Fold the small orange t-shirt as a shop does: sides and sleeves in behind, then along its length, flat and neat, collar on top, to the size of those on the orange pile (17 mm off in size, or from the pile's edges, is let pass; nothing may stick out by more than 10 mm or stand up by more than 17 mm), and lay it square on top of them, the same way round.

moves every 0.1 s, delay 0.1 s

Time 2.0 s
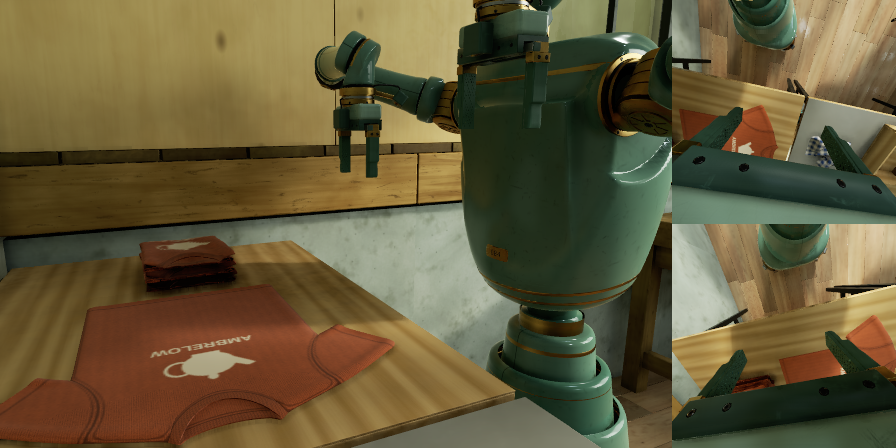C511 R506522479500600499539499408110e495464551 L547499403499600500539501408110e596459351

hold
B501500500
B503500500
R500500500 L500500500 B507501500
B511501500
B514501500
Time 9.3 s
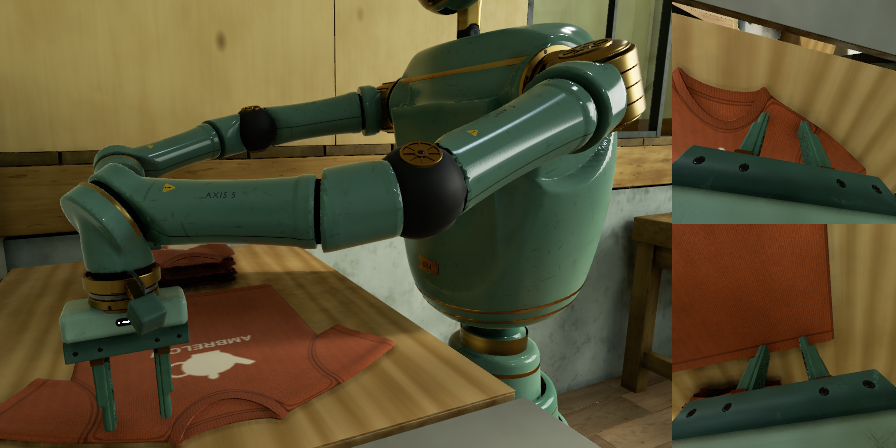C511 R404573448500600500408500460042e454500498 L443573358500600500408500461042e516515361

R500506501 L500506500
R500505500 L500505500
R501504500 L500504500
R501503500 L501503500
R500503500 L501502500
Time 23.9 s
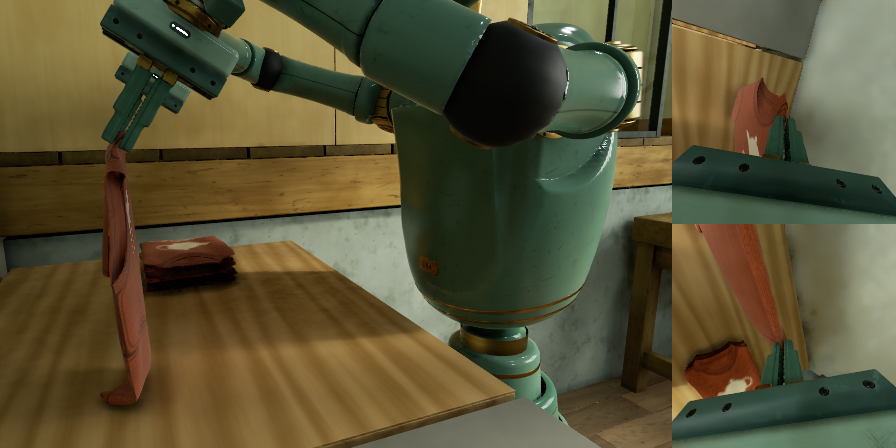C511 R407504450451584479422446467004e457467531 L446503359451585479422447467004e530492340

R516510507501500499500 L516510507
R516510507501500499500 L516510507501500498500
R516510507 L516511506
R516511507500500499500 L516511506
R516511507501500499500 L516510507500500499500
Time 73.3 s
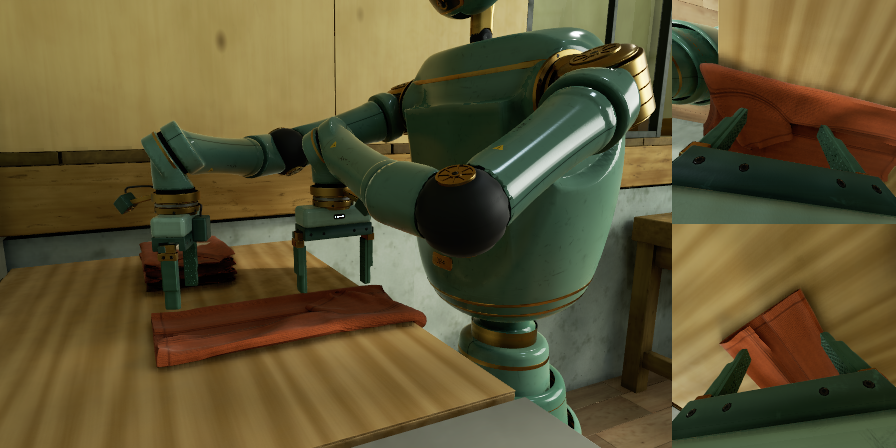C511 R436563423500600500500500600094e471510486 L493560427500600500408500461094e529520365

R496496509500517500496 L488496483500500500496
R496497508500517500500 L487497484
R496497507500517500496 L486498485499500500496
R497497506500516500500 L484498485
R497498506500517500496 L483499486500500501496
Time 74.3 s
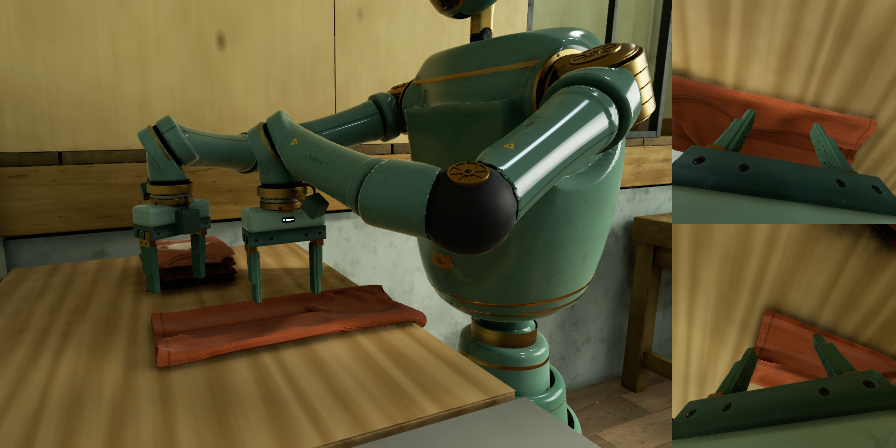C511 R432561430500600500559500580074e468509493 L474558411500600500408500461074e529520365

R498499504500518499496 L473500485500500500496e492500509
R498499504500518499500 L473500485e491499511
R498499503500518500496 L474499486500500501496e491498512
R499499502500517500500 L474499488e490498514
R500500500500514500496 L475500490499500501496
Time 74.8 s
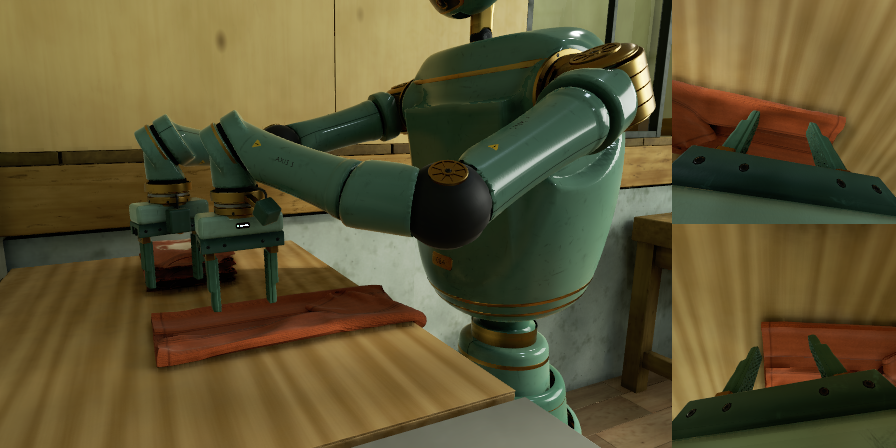C511 R431560431500600500582500557066e467508494 L460559403501600501408501461066e524519371

R500501499500510500500 L475501491
R500502499500508500496 L476502493500499501496
R500502500500508500500 L477503494
R500503500500508500496 L476504495499500501496
R500504499500507500500 L478505496
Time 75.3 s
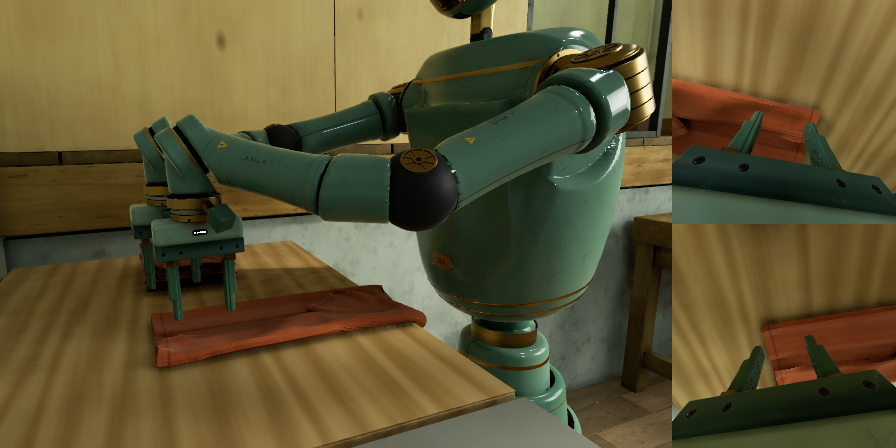C511 R430562431500600500590500543054e467508493 L448560399501600500408501461054e517515381

R501502499500504500496 L486503498500500501496
R501500499
R501499500500500500496 L499499500499500501496
L500499500499500501500
R500500501500500500496 L500499501500500501496
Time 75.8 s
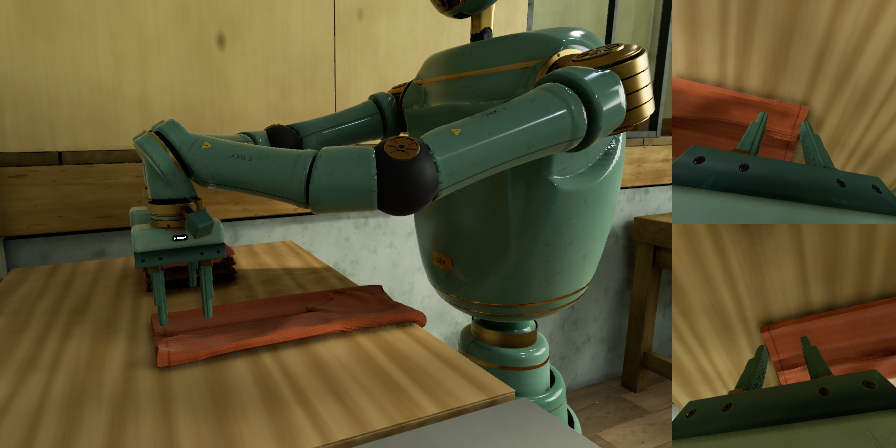C511 R430562430500600500592500539046e467509492 L444561398500600500408500461046e515513385

hold
R501499500500500500496 L501499500500500500496
hold
R500500500500500500496 L500500500500500500496
R498504499498500500500 L497505500501500501500
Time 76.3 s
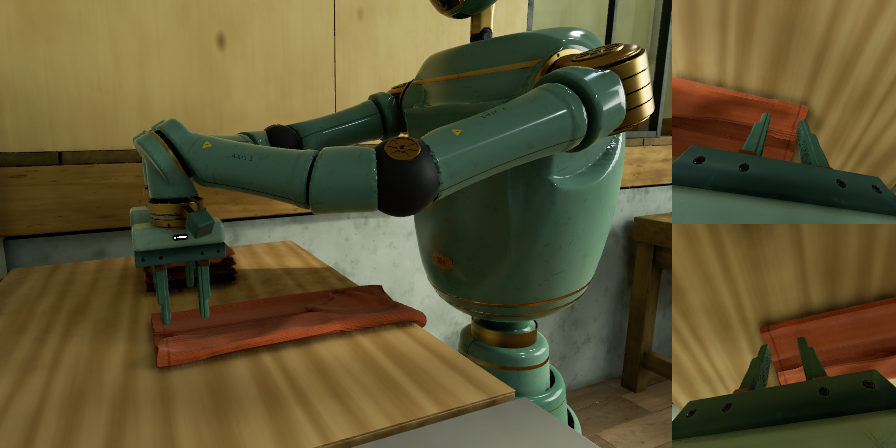C511 R430563430500600500592499539034e467509492 L444561398500600500408500461034e515513384

R496509498497500499500 L494509500503500501500
R495512498497500499500 L493512499504500501500
R496511497496500499500 L493511499503500502500
R497510497496500499500 L495511499503500502500
R498510498496500499500 L496510500504500502500
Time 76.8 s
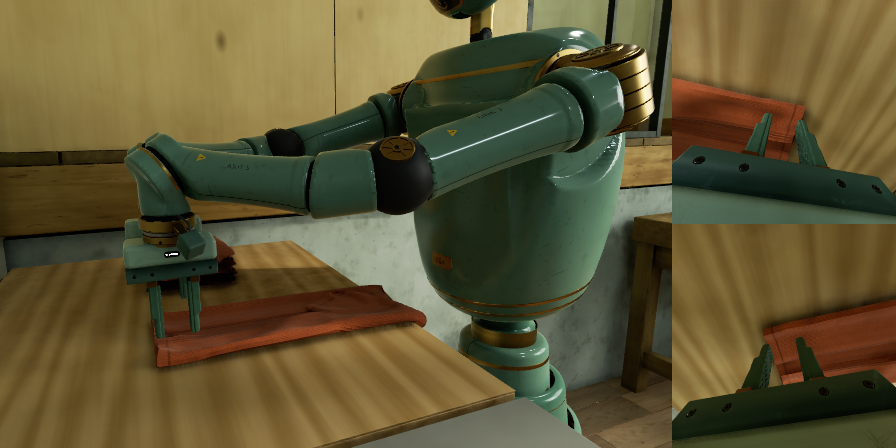C511 R428568429503600494592500539034e469511491 L441567398498600506408500461034e514513387

R499510498 L498510500
R499510499 L499510500
R500509500 L499509501
R500508500 L499508501
R499508500 L500507500
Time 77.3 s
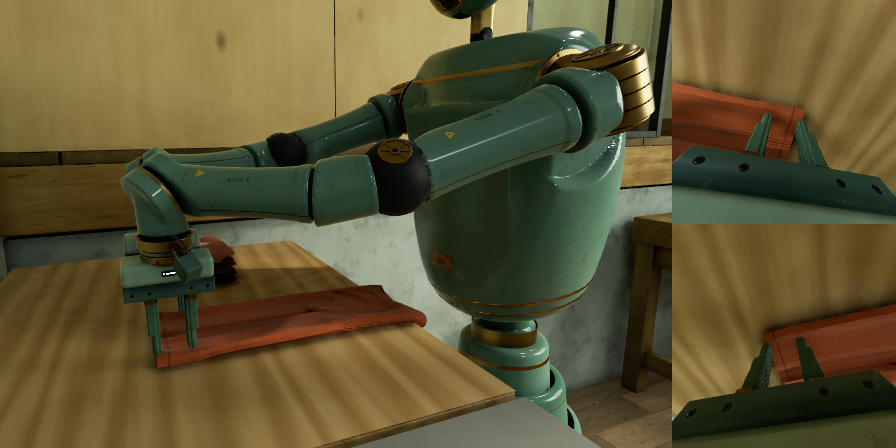C511 R427573429503600492592500539034e470513490 L440572398497600508408500461034e514514389

R499508500 L500508500
R500507500 L500507500
R501506500 L500506500
R501504500 L500504500
hold
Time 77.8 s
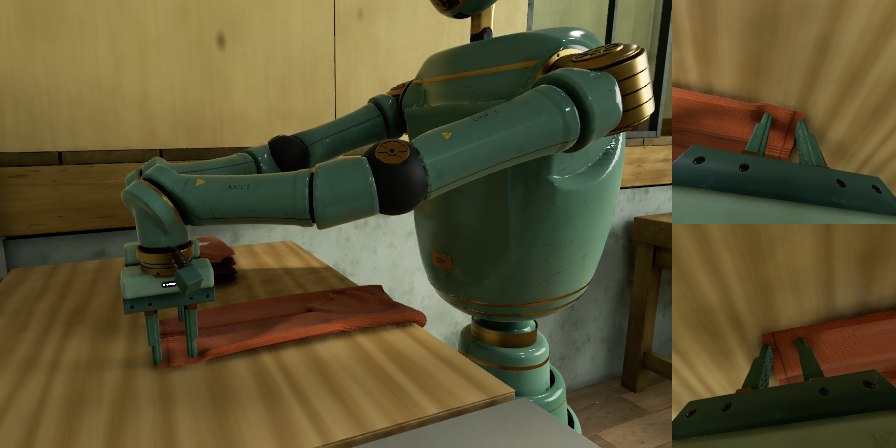C511 R427577429503600492592500539034e471514489 L439575398496600508408500461034e514514391

hold
R500502500500500499497 L501503500500500500497
R501502501
R501502501500500500497 L502503501501500500497
R501502501
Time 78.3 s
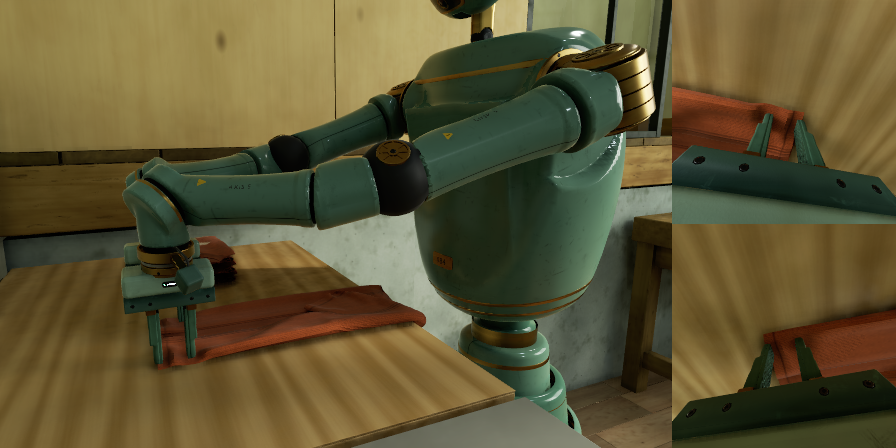C511 R428577429503600492592500540028e471514489 L439575398496600508408499461028e514515390

R502502501500501500497 L503503501500500499497
hold
R502502501500500499497 L503503501500500499497
R502502501
R502502501500500500497 L503503500500500500497
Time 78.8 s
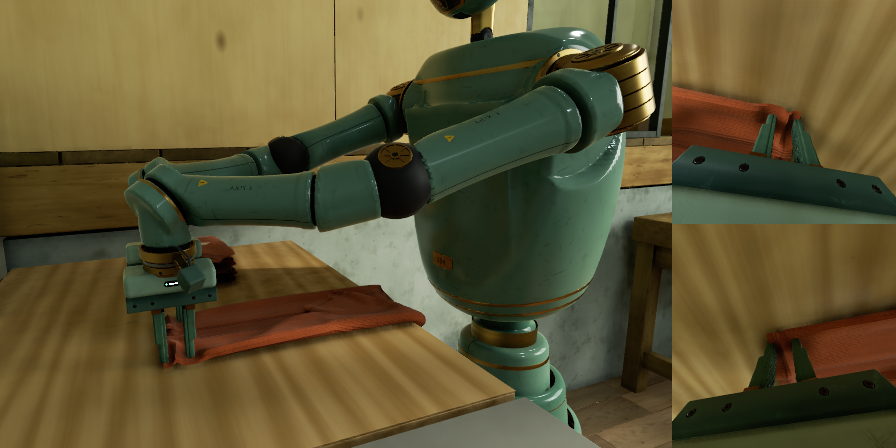C511 R428577429503600492592500539023e470515490 L440575398496600508408500461023e514515390

R502502501
R502502501500500500497 L503503500500500499497
R502502501
R502502502500500499497 L503502501501500500497
hold
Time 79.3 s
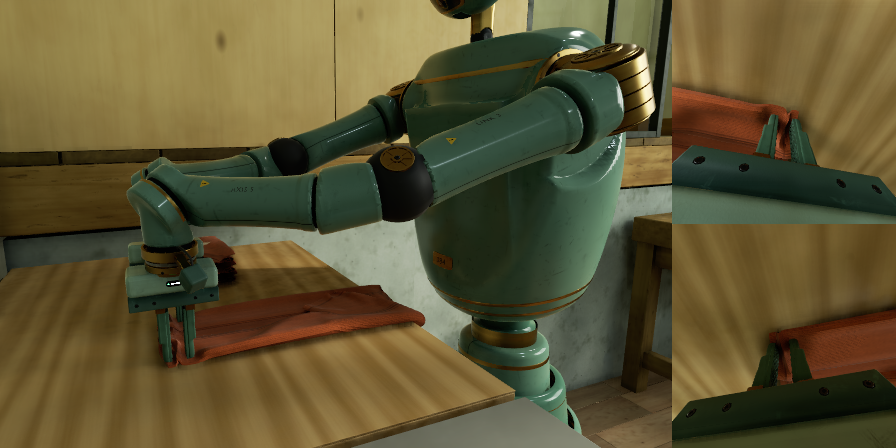C511 R429577429503600491592501539015e470515492 L441575398496600508408500461015e515517388

R502502501501500500497 L503503500500500500497
R502502501
R502502501500500500497 L502502500500499499497
R502502501500500499500 L503502500
R502502501500500499497 L503502501500500499497
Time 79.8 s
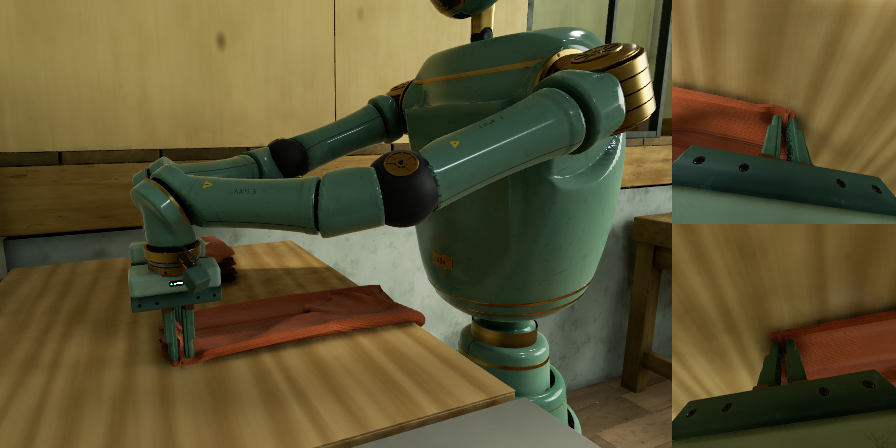C511 R429577429503600492592501539009e470516492 L441575399496600508408500461009e516517387

R503502501
R502502501
hold
hold
R501500501 L502500500500500500497
R501498502 L502498500
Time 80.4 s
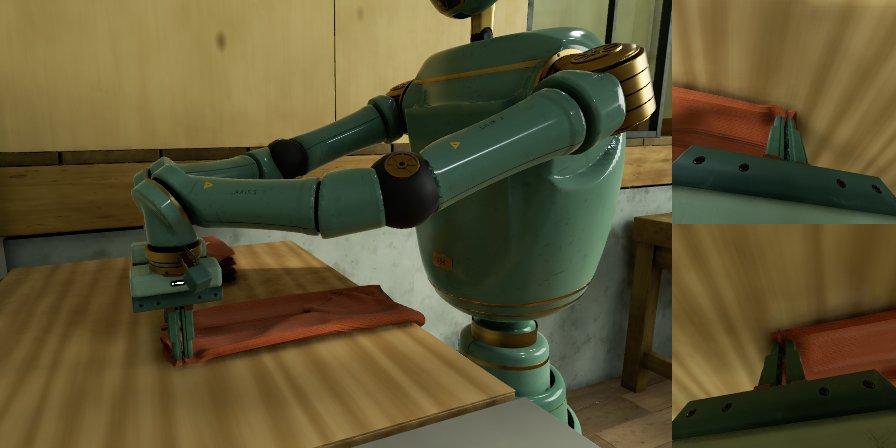C511 R430577430503600492592500539007e470516493 L442575399496600508408500461002e516518387

R502496502 L502496500
R502493501 L503494501500500500506
R503491502 L504491501
R505489502 L505489502
R506488503 L506488502
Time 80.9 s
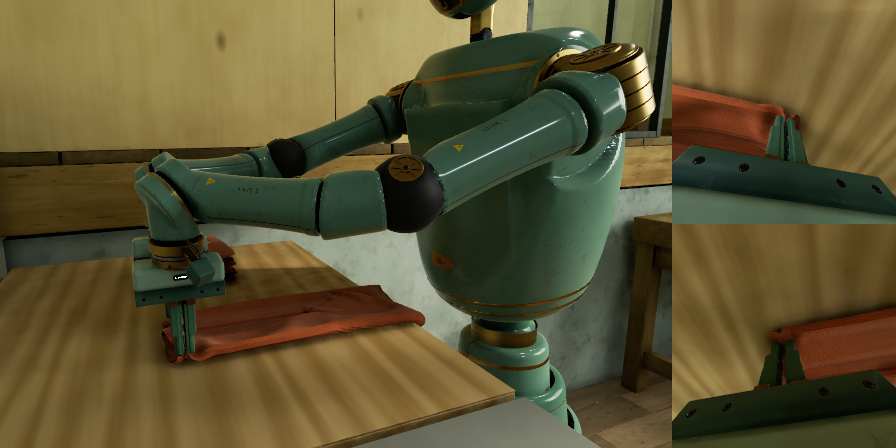C511 R431574430503600492592500539007e469515496 L443572399496600508408499461002e518519384

R507487503e495494509 L507487503
R508487503e495494510 L508487503
R509488504 L508488504
R510489504 L509489504
R510489505 L510488504
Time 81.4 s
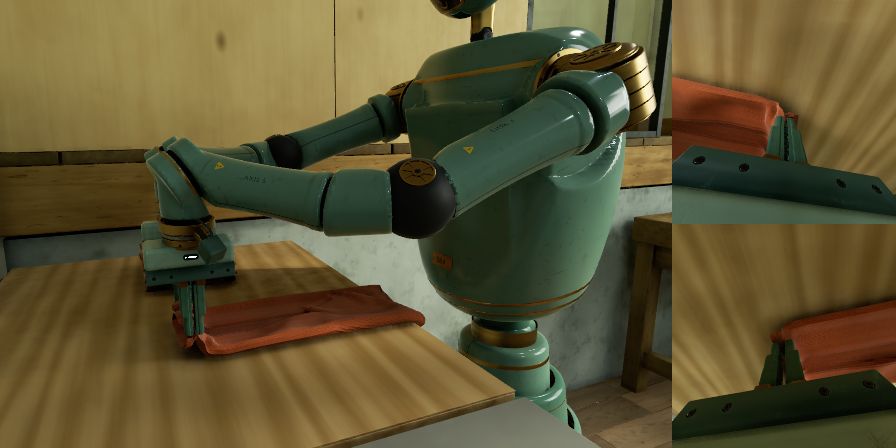C511 R434567432503600492592500539006e466514501 L447566401496600508408499461002e520519380

R511489505 L511488504
R511489505 L511489505
R512489505 L512489505
R512490505 L512490505
R508493504 L508494503
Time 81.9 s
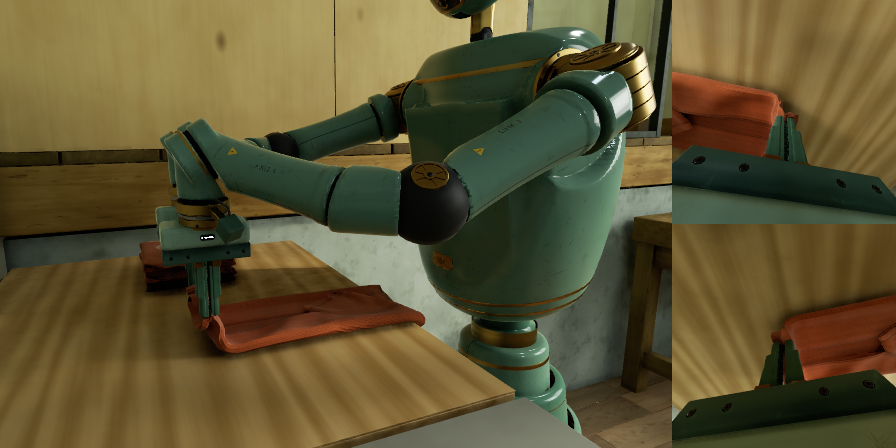C511 R440562434503600492592500539006e464512506 L452560403496600508408499461002e522520375

hold
hold
hold
hold
hold
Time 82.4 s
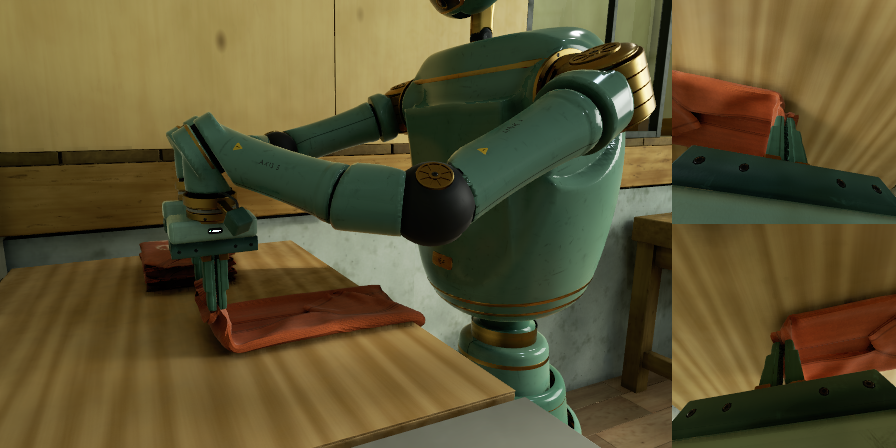C511 R441560435503600492592500539006e464512507 L454559404497600508408500461002e523520375

L501499501
hold
hold
L501499500
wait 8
R501499500500500500506
hold
hold
R500500500
hold
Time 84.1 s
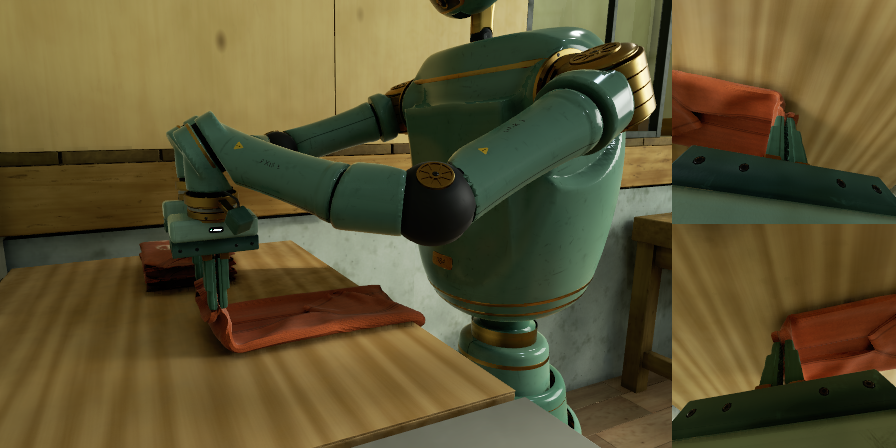C511 R441560435503600492592500539005e464512507 L454559404497600508408500461002e523520375

hold
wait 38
R506494503500500501500 L505494503500500501500
R511488505500500502500 L511488505499500502500
R514485506499500502500 L514485505499500502500
R514486506499500502500 L514485506499500502500
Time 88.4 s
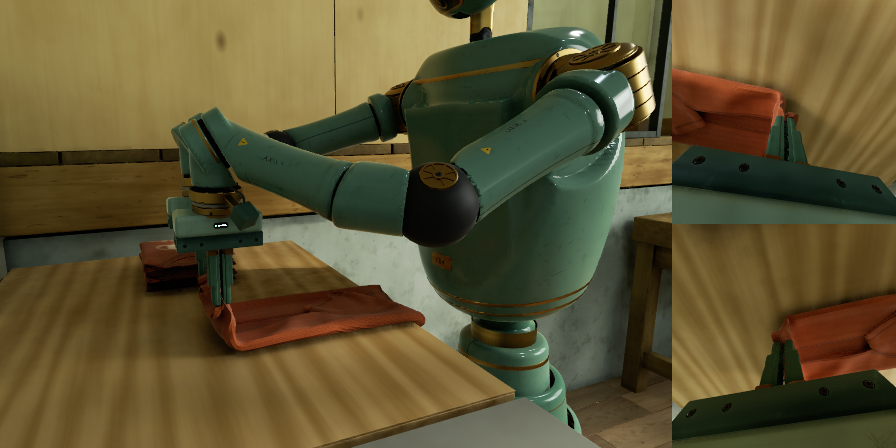C511 R444558436501600491592502539005e463511510 L456556405494600507408498461002e524519371

R514487506499500502500 L513486506499500502500
R514486506 L513486506499500502500
R515486506500500501500 L514486506
R514486506499500502500 L515486506499500502500
R514487506499500503500 L514486506499500503500
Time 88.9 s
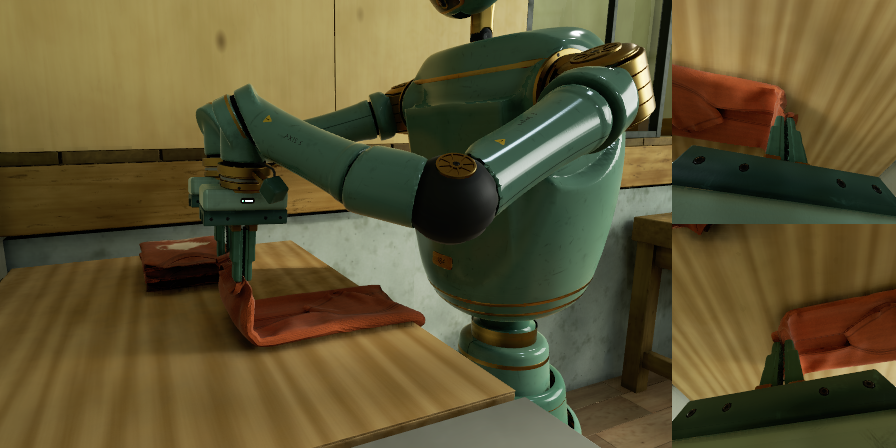C511 R451550439498599490592506539005e462507516 L463549408491599505408494461002e527516366

R515486507499500503500 L515486506499500503500
R516486507499500503500 L515486506499500503500
R515486507498500504500 L515485506498500503500
R515486507498500504500 L515486507498500504500
R515487507499500503500 L515487507498500504500
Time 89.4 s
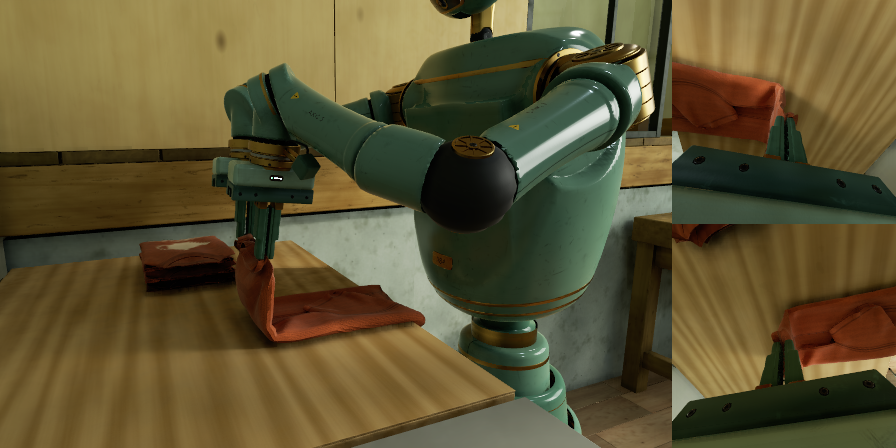C511 R458543442491599486591514538005e461503521 L471542411484599503409487461002e529512361

R516488506499499503500 L515488507499500503500e502494494
R516489506499499504500 L515489506499500503500e502494495
R515491507498500504500 L515490506498500504500e502493495
R515492507498500504500 L515491507498500504500
R515493506498500504500 L515493507498500504500
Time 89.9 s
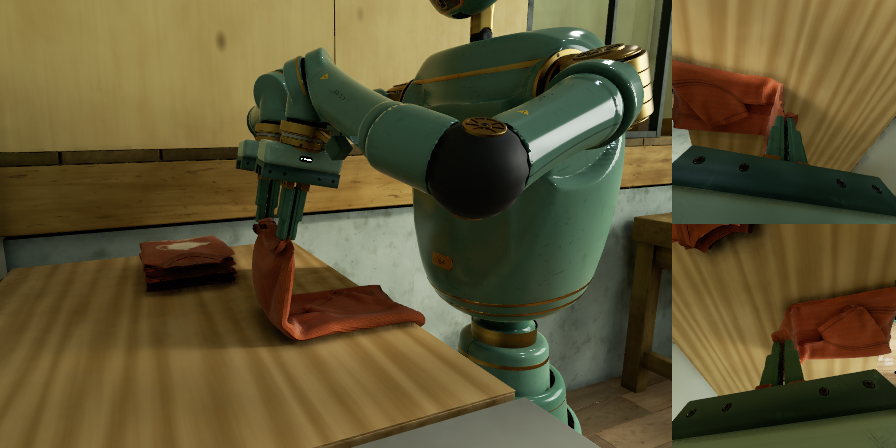C511 R466538446484597483590521538005e460498524 L479536414477597500410479462002e530508358

R515495506499500504500 L515495506498500504500
R515498507499500504500 L515497506498500505500
R515500507498500505500e500501502 L515500507498500505500
R515502507498500505500 L515502507498500505500
R515504506498500505500 L515503506498500505500
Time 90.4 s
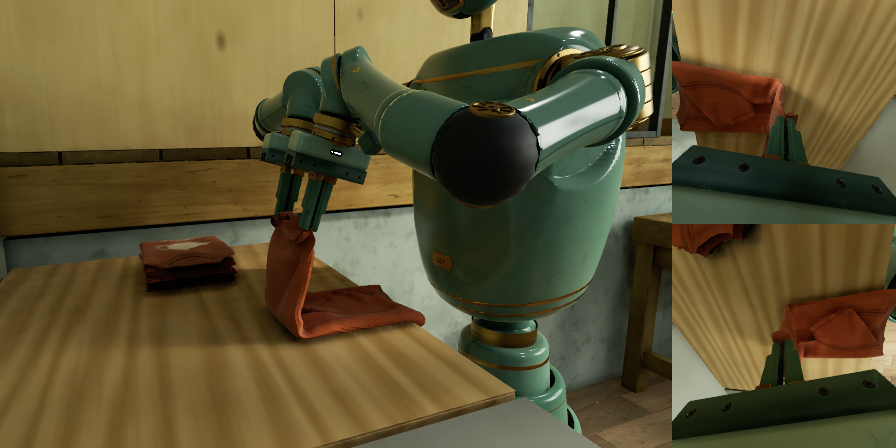C511 R474537449476595480588530537005e460497525 L486535418469595496412470462002e531506356

R515505506498500505500 L515505506498500505500
R514506506498500504506 L514506506498500504500e501505501
R509505504499500503500 L509504504e500505502
Le500502501
R501500500500500500500 L500501501500500500500
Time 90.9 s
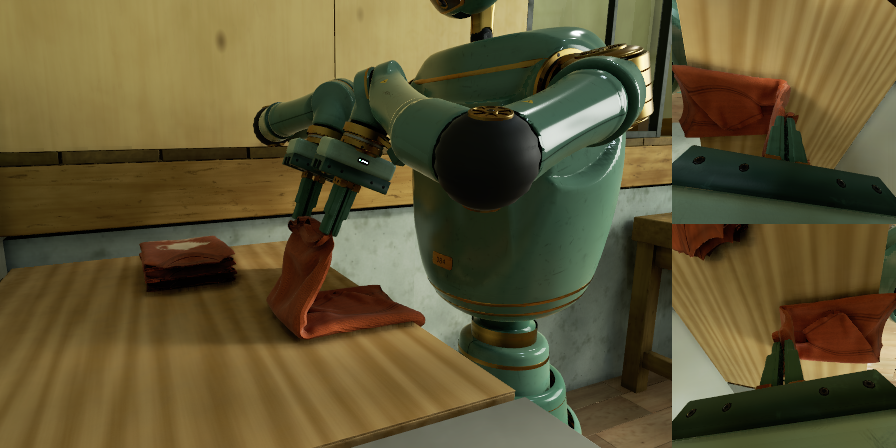C511 R480539451469592478585538536005e460498525 L493537420463593493415463463002e531507356

L500500501
hold
L501499500
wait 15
R500500500 L500500500
R499500500 L499500499 B499500500
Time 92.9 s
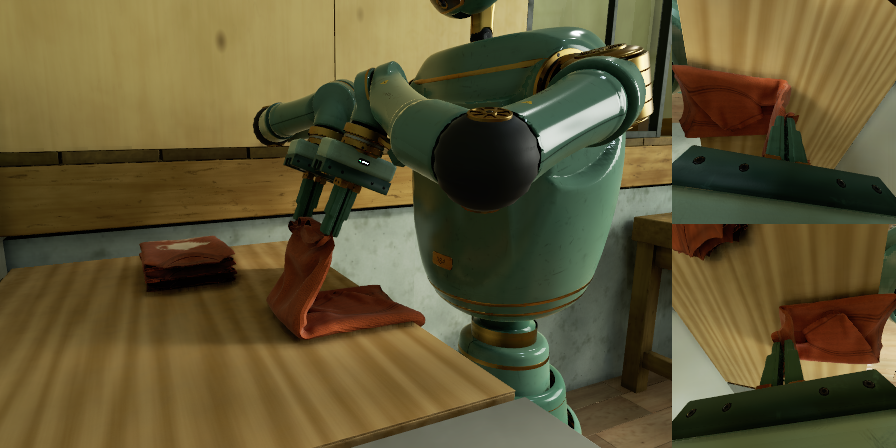C511 R480539451469592477585537536005e460498525 L492537420463592493415463463002e531507356

R498500499 L498500499 B497500500
R497499499 L497499499 B496500500
R497499499 L497499499 B496500500
R496499498 L496499498 B495500500
R495500497 L495500498 B494500500
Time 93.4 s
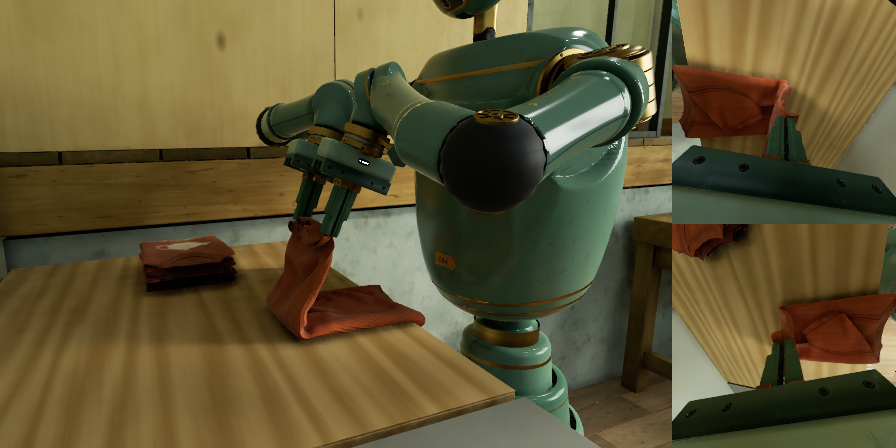C511 R480539451469592477585537536005e462498526 L492538420463593494415463463002e533508357

R495499497 L494499497 B493500500
R494499497 L493499497 B493500500
R492500497 L492499497 B492500500
R491500497 L492500497 B491500500
R491499496 L492500496 B490500500
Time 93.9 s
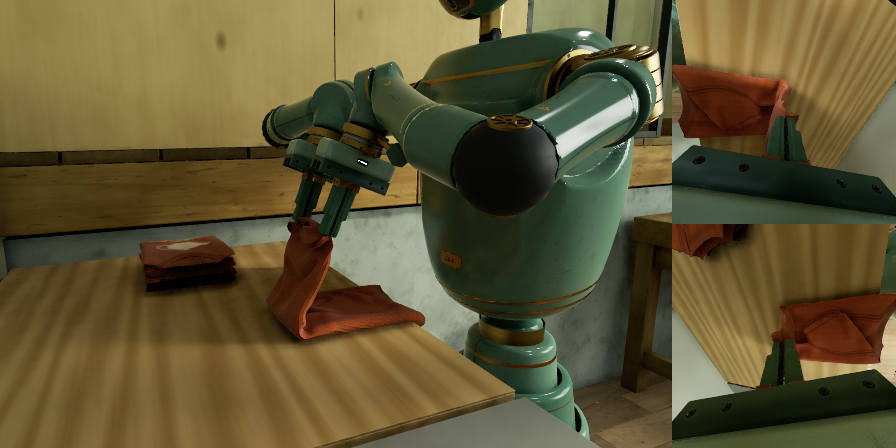C511 R479539451469593478585537536005e466499528 L492538420463593494415463463002e537509359

R491499496 L491499496 B489500500
R490499495 L490499495 B488500500
R490499495 L489500495 B487500500
R489499495 L489500495 B487500500
R488499495e501507499 L488499495 B486500500
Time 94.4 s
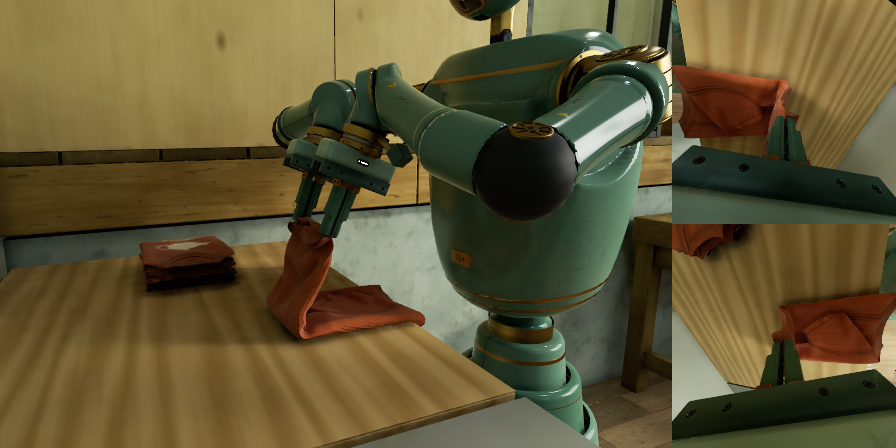C511 R480539451469593478585537536005e472500530 L492538420463593494415463463002e543511362

R487500495 L487499495 B486500500
R487500494 L487500495e499508504 B485500500
R486499494 L486500494 B484500500
R486499494 L486500493 B484500500
R486499494 L486499494 B484500501
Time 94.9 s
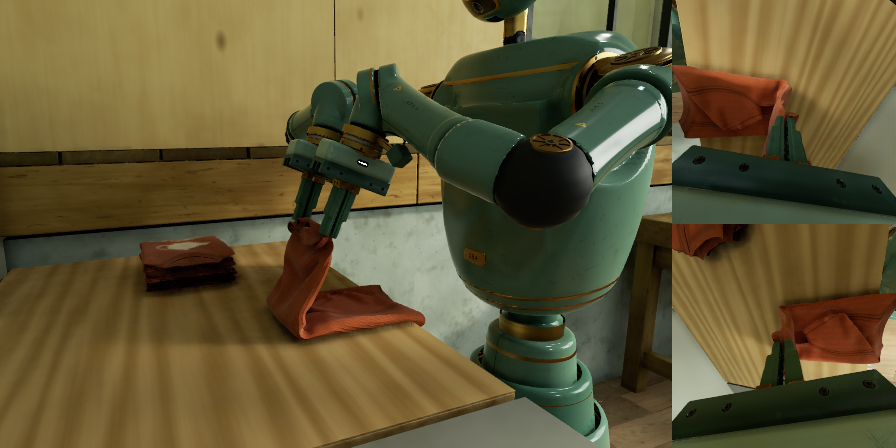C511 R480539451469593478585537536005e479503532 L492538420463593494415463463002e550513367

R485499493 L486499494 B483500501
R485499493 L485499493 B483500500
R485499493 L485499493 B483500500
R484500493 L484500493 B482500500
R484500493 L484500493e497506507 B482500500
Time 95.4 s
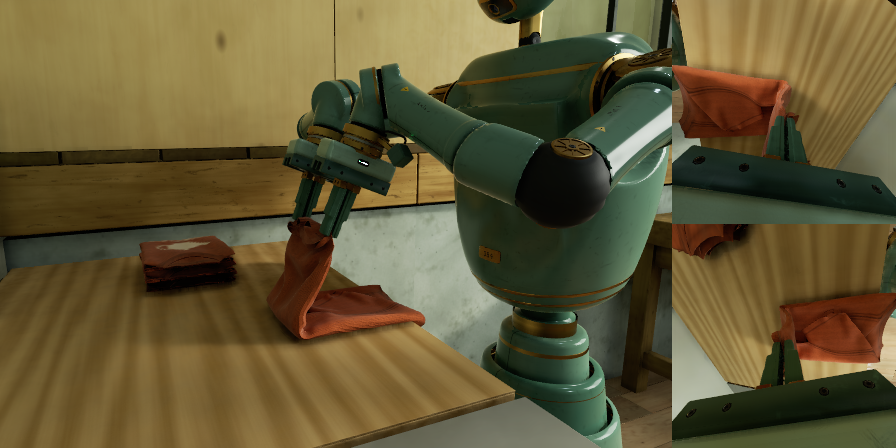C511 R479540451470593478586537537005e487504533 L492538420463593494415463463002e557515372

R485498493 L485499494 B482500500
R484499493 L484500493 B482500500
R484499493 L484499492 B482500500
R484499493 L484499493 B482500500
R484499493 L484499493 B482500500
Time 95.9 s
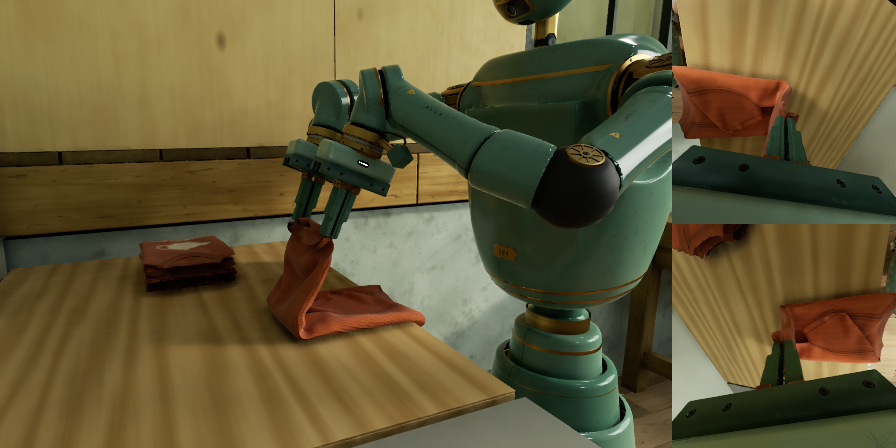C511 R480539451470593478586537537005e496504533 L492538420463593494415463463002e563516379

R484499493 L484499493 B482500500
R484499493 L484499494 B482500500
R484499493 L484500493 B482500500
R485499493 L485500493 B482500500
R485499494 L485499493 B483500500
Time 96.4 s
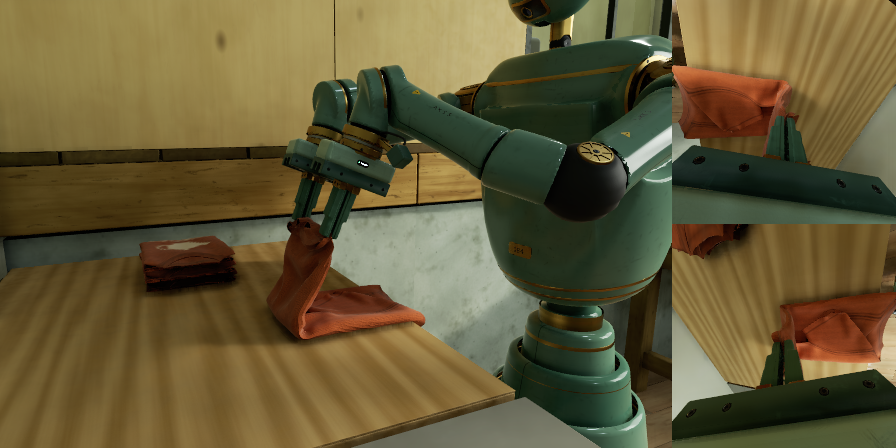C511 R480539451470593478586537537005e505505533 L492538420463593494415463463002e569515386

R485499494499500501500 L486499494e494500509 B483500500
R485499494 L486499494 B484500500
R487499494 L486500494 B484500500
R487499493 L486500494 B485500501
R486499494 L487499494 B485500501
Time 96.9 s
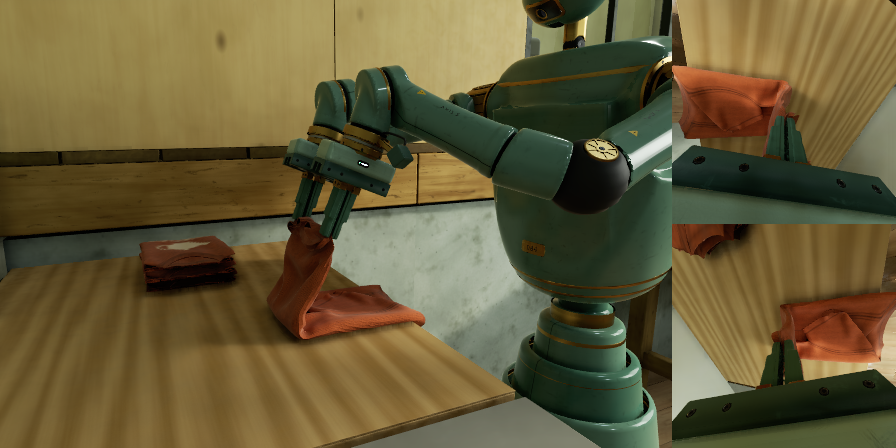C511 R480539451469592477585537537005e513504532 L492538420463593494415463463002e574514394

R487499494 L488498494 B485500500
R488499495 L488499495 B486500500
R489498495 L489499496 B487500500
R489499495 L489500495 B488500500
R489500496 L490500495 B488500500
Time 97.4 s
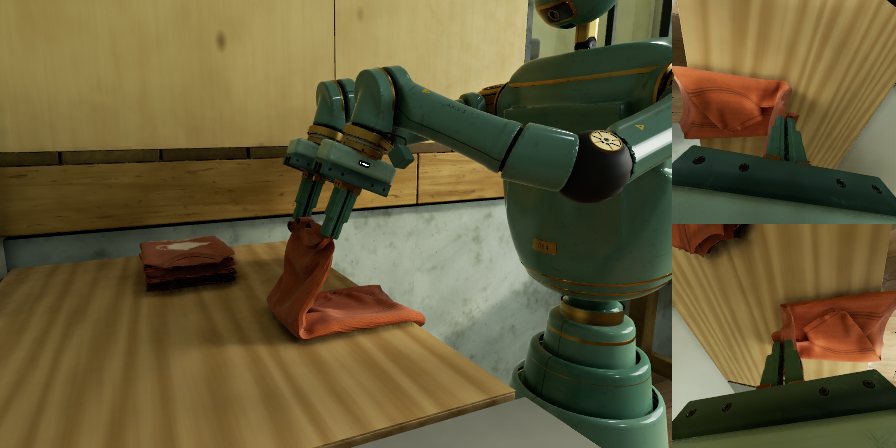C511 R480539451469592477585537537005e521503530 L492538420462592494415463463002e578512400

R491499496 L491499496 B489500500
R492499496 L491499496 B490500500
R492499496 L492499497 B490500500
R492499497 L492500497 B491500500
R494498498 L494499497 B492500500
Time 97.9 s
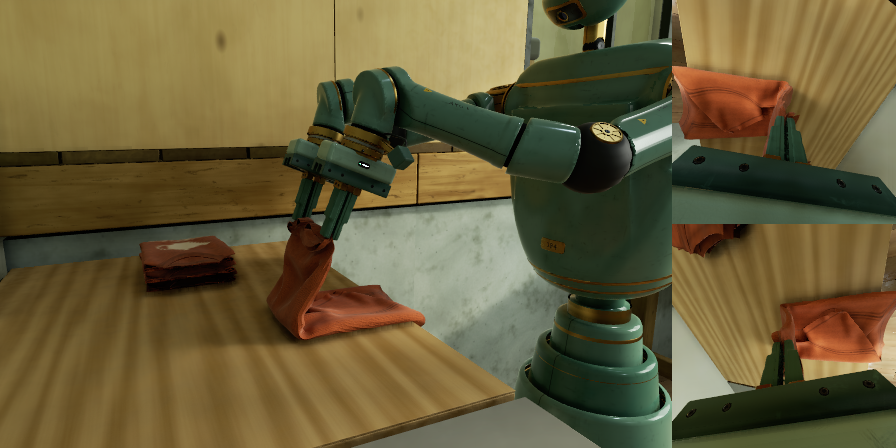C511 R480539451469592477585537537005e526502528 L492538420462592494415463463002e580509405

R494499498 L494499497 B493500500
R495500497 L495499498 B494500500
R496499498 L496499499500500500500 B495500500
R497499499 L497499499 B496500500
R497499499 L498499498 B497500500
